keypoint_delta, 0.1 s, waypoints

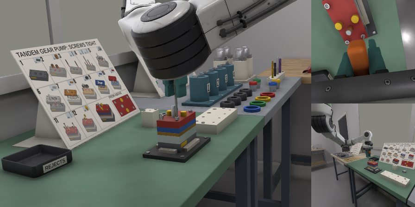R 36 173 910, 0 100 -1, 78 0 -63, 21. Base. Camera 1169, -1 21 98, 100 6 0

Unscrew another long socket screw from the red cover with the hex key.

R500502500515500483486500517 B500500500
